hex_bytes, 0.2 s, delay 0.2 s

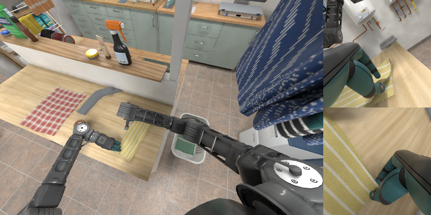R -176 698 299, 49 86 15, -85 44 29, 4, tips 15 33 124, 16 61 125, 7 43 71, -10 40 66. L -265 694 102, 41 90 -14, -85 43 30, 5, tips 16 -33 124, 15 -61 125, 6 -43 73, -10 -40 66. Base. Camera 722, 0 87 50, 100 0 0

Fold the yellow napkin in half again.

7F78437E67297F4848DB88017DE7FE8078217FF8027FF8158008008008008477E771F7FA804DB880582D8048017D5802800800800800800800800800800
